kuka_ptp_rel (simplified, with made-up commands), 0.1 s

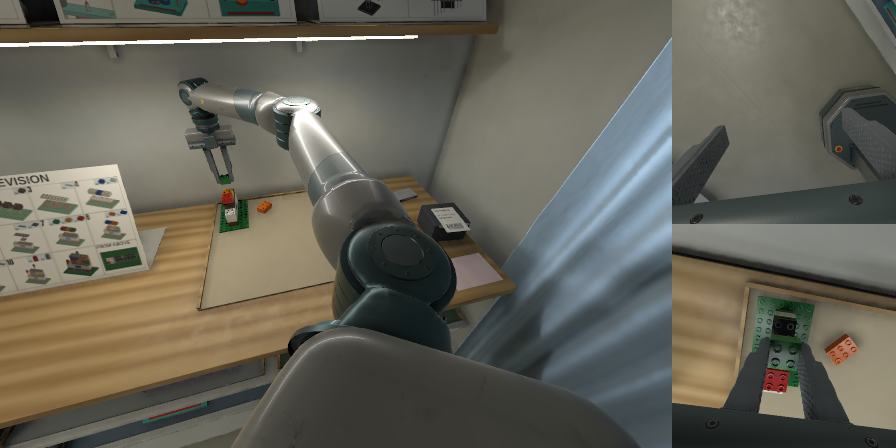R joints 96 58 -93 50 -88 94 -132, 657 -658 144, 0 1 -100, -82 -57 0, 31. L joints 142 63 -111 91 114 -116 29, 495 489 424, 0 0 -100, 0 -100 0, 128. Torso joints 625. Base. Head -72 41. Camera 81 -80 578, 22 -72 -66, -95 -30 0

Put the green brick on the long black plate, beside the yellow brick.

R: PTP_REL {A1 -0.17, A2 -0.08, A3 0.03, A4 -0.23, A5 0.00, A6 -0.14, A7 -0.15}
R: GRIP(0.0)
